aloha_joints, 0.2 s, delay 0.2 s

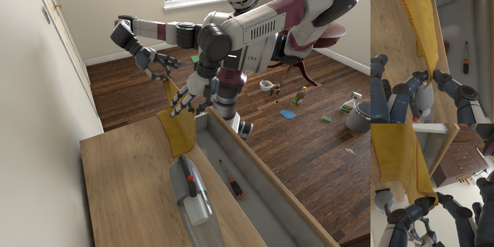R joints 101 100 96 134 -40 -68 -120, 321 -252 377, 8 79 -61, -88 34 34, 0, tips 0 -3 143, 23 78 145, 0 9 150, -23 77 145. L joints 140 1 54 83 148 64 172, 498 -68 393, 3 -15 -99, -44 89 -15, 0, tips 0 8 146, 23 -78 145, 0 -6 148, -23 -83 144. Torso joints 240. Camera 962 45 826, -65 -21 -73, -31 95 0
[2.437, 0.009, 0.948, 1.444, 2.581, 1.125, 3.006, 0.00, 0.000, 0.008, 0.146, 0.023, -0.078, 0.145, 0.000, -0.006, 0.148, -0.023, -0.083, 0.144, 1.756, 1.751, 1.682, 2.331, -0.694, -1.186, -2.086, 0.00, 0.000, -0.003, 0.143, 0.023, 0.078, 0.145, 0.000, 0.009, 0.150, -0.023, 0.077, 0.145, 0.240]

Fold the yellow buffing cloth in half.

[2.431, 0.005, 0.991, 1.310, 2.595, 1.165, 2.952, 0.00, 0.000, -0.022, 0.127, 0.023, -0.078, 0.145, 0.000, 0.037, 0.116, -0.023, -0.088, 0.140, 1.842, 1.624, 1.810, 2.225, -0.762, -1.351, -1.843, 0.00, 0.000, 0.020, 0.128, 0.023, 0.079, 0.145, 0.000, -0.038, 0.115, -0.023, 0.078, 0.145, 0.240]
